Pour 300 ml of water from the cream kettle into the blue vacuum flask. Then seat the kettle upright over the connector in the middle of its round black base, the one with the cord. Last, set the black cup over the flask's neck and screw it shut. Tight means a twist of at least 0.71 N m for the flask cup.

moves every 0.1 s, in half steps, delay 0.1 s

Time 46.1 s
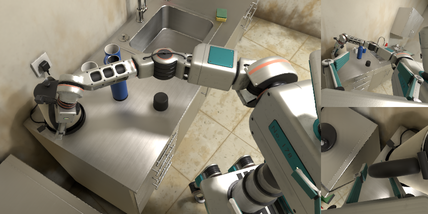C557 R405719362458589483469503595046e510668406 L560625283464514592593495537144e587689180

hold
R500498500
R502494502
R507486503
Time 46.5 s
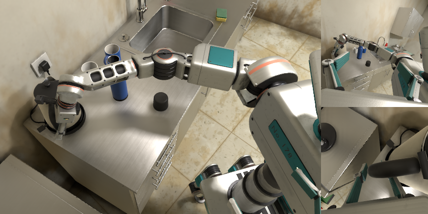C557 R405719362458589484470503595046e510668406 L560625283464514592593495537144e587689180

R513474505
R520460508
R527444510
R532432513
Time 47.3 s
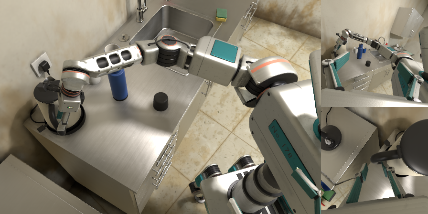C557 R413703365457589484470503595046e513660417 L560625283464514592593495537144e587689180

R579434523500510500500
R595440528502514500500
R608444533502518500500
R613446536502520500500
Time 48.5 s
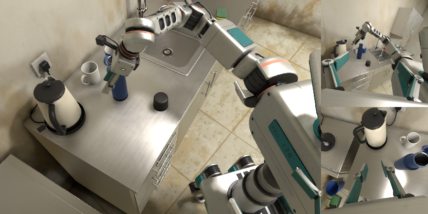C557 R461672388451587499500501600046e537646453 L560625283464514592593495537144e587689180

R559446605502522500500
R552448609502522500500
R543454609502520500500
R531466602502520500500
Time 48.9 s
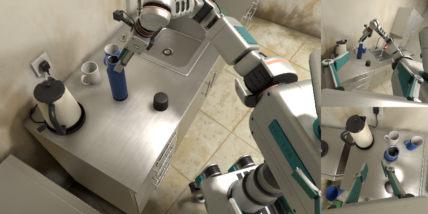C557 R472662406450587506514501599046e548645462 L560625283464514592593495537144e587689180

R515488583502516500500
R497510560
R488522536502506500500
R486524518
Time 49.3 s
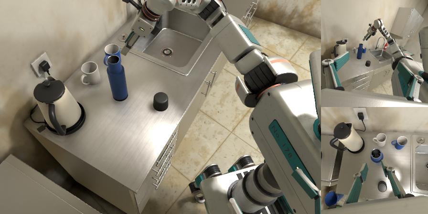C557 R476659421451586511523501597046e554648467 L560625283464514592593495537144e587689180

R489516507
hold
R498502500
hold
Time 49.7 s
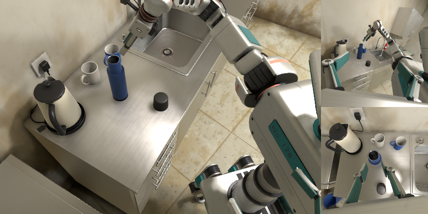C557 R474662423451587512524500597046e555649468 L560625283464514592593495537144e587689180

hold
hold
hold
R498502500
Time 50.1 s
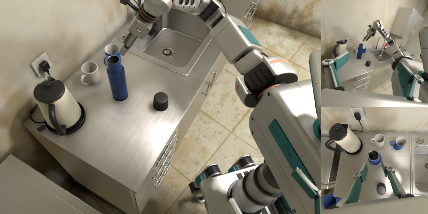C557 R474662423451586512524500597046e555649468 L560625283464514592593495537144e587689180

hold
R498502502
hold
hold
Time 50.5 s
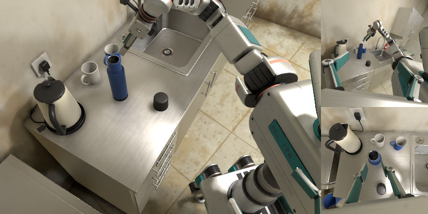C557 R474662423451586512524500597046e555650468 L560625283464514592593495537144e587689180

hold
hold
R494508499500500500540
R488520501
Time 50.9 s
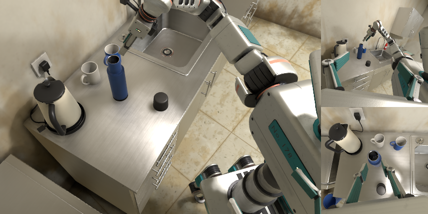C557 R474662423451586512524500597046e555650468 L560625283464514592593495537144e587689180

R480538503
R473552506
R469560507
R467564508
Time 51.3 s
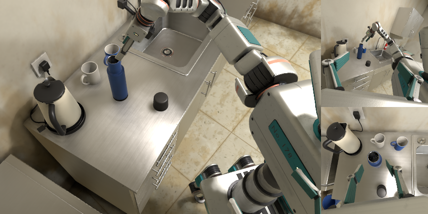C557 R471668424451587512524500597085e554652468 L560625283464514592593495537144e587689180

R466562506
R469560507
R471556507
R471554507
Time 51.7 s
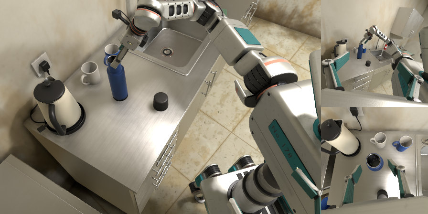C557 R465678425452587512524500597086e554656469 L560625283464514592593495537144e587689180

R471552507
R473548506
R479540505
R484528504
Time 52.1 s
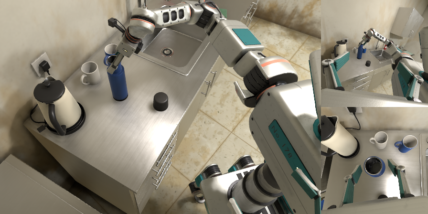C557 R460688426452587512524500597086e553658469 L560625283464514592593495537144e587689180

R492516502
hold
hold
hold
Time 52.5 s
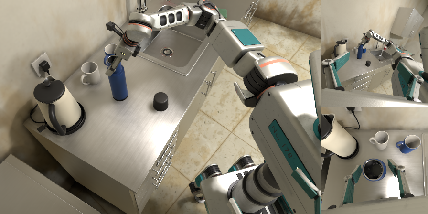C557 R458692427451587512524500597086e553659469 L560625283464514592593495537144e587689180

R500500500500500498460
R500500500500500498460
R498498500500500500460
R498498500500500500460
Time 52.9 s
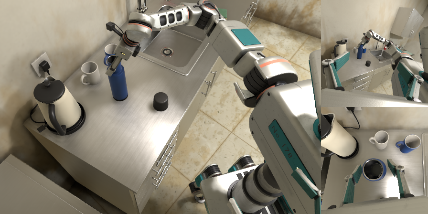C557 R458692427452587512524500597075e553659469 L560625283464514592593495537144e587689180

R500500500500500500460
R500500500500500500490
R500500500500500500490
R500498500500500500490
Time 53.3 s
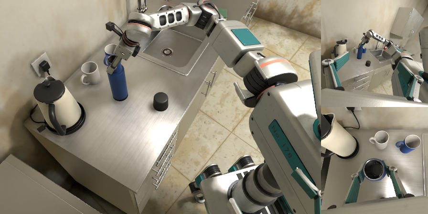C557 R458692427452587512524500597056e553659469 L560625283464514592593495537144e587689180

hold
hold
hold
hold
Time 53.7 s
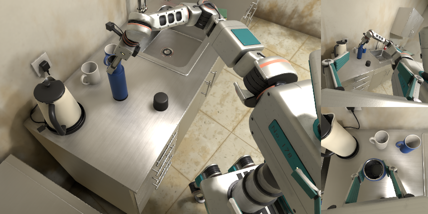C557 R458692427452587512524500597055e553659469 L560625283464514592593495537144e587689180

hold
hold
hold
hold
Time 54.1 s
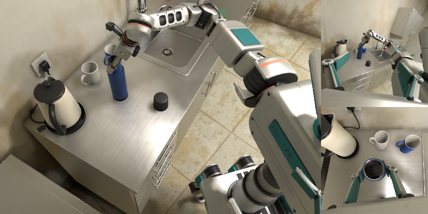C557 R458692427452587512524500597055e553659469 L560625283464514592593495537144e587689180

hold
R500492500
R502486498
R506478488500498500500
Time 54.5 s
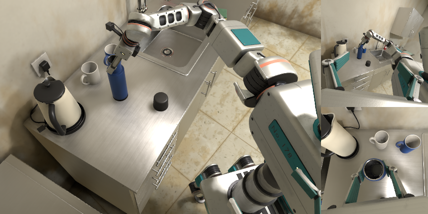C557 R458692427452587512524500597055e553659469 L560625283464514592593495537144e587689180

R513472475500496502500
R522476454500494500500e497486497
R532478435500492500500e492480492
R537484420498490500500
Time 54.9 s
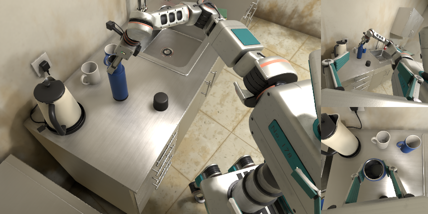C557 R459688423451587511522500597055e552658468 L560625283464514592593495537144e587689180

R542490413500490500500
R543494408500488500500
R545498408500488498500
R544496406500488498500
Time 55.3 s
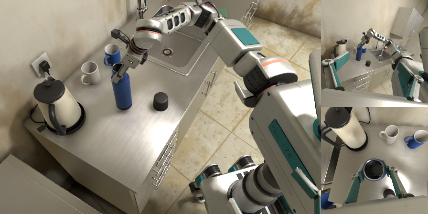C557 R466687409451587508517500599055e549655466 L560625283464514592593495537144e587689180

R545498408500488498500
R542498413500490500500
R537502422500490500500
R531508438500492500500
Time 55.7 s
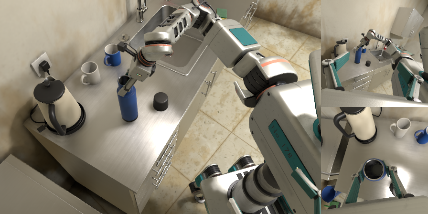C557 R473687393451587505510500600055e544652461 L560625283464514592593495537144e587689180

R524510451500494500500
R514510470500496500500
R509506484
hold
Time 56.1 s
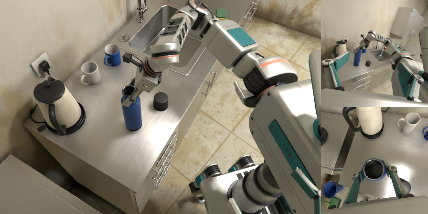C557 R478689383450587503506500600055e541651458 L560625283464514592593495537144e587689180

R502500498
R502498500
hold
hold
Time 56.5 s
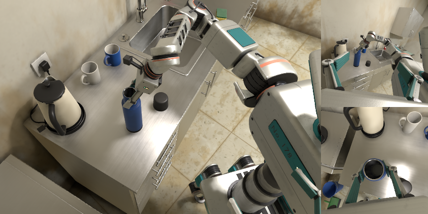C557 R478690383451587502505500600055e540652458 L560625283464514592593495537144e587689180

hold
hold
R500498500
R500502500
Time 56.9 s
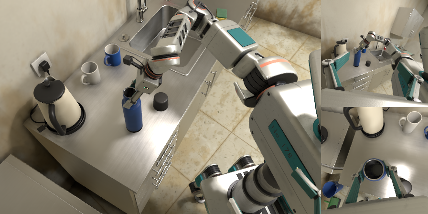C557 R478690383451587502505500600055e540652458 L560625283464514592593495537144e587689180

R502508500
R502510500
R502510500
R500510500
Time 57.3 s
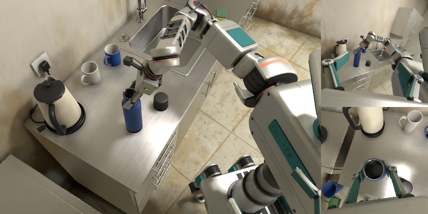C557 R478691383450587502505500600055e540652458 L559625283464514592593495537144e587689180

R502510500
R502496500
hold
R500496502
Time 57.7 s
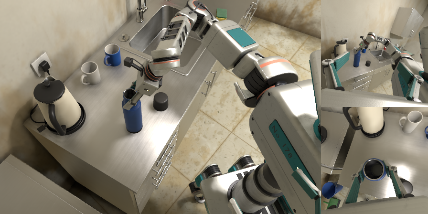C557 R478692382450587503505500600055e540652458 L560625283464514592593495537144e588689180

hold
hold
hold
R500500500500500500540 L500500500500500500468
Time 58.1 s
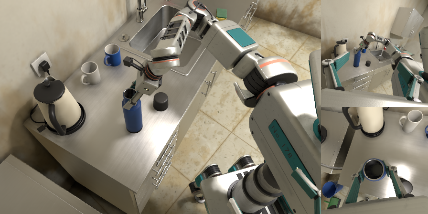C557 R478692383451587502505500600055e540653458 L560625283464514592593495537144e587689180

R500500500500500500540
R500500500500500500540
R502500500500500500540
R500502500500500500521
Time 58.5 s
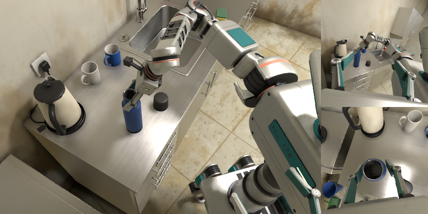C557 R478691383450587502505500600084e540653458 L560625283464514592593495537113e587689180

hold
hold
R500500500
hold
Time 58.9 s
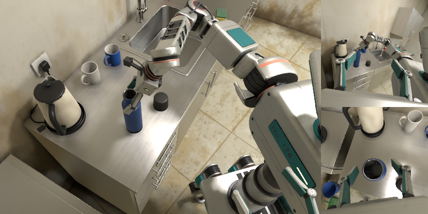C557 R478692383450587502505500600105e540653458 L560625283464514592593495537112e587689180

hold
R502498500
R506492499
R512480499
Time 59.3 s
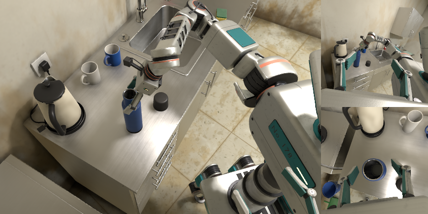C557 R478691383450587502505500600105e540653458 L560625283464514592593495537112e587689180

R522462499
R531446499500498500500
R537434500
R538426504502492498500 L498500502
